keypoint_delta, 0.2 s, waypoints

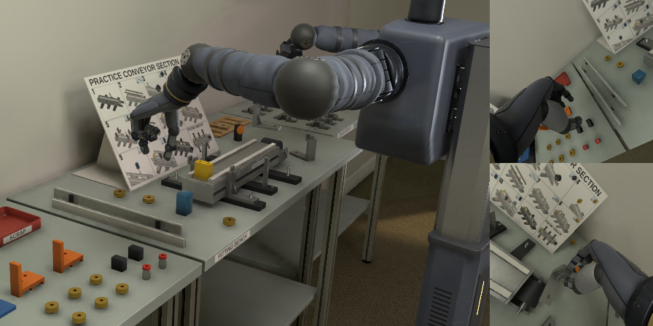R 81 513 1999, -1 100 0, -93 -1 36, 8, tips 15 30 124, 15 61 125, 7 44 64, -10 41 57, -21 40 52. L -143 463 1345, 0 100 0, 86 0 -50, 22, tips 15 -21 124, 15 -72 125, 6 -44 74, -10 -40 66, -22 -39 60. Base. Camera 684, 2 33 94, 100 -7 0

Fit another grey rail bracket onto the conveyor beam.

R514489441495500501511501496t501514496i502486495m500501499r499501500l500501499 L500500500496500502504500498t500500500i500500500m500500500r500500500l501500499 B500500500
